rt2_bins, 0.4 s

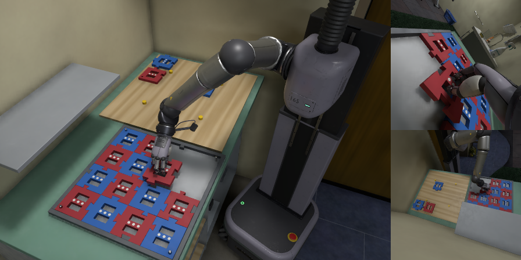R 498 -250 866, 10 2 -99, 92 39 10, 11, tips 14 32 105, 19 56 107, 3 56 107, -8 34 54. Base. Camera 926 250 1655, -55 -47 -69, -65 76 0

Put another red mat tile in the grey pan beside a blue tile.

0 128 128 125 128 128 128 255 128 128 128 128 128 128 128 128 128 128 128 128 128 128 128
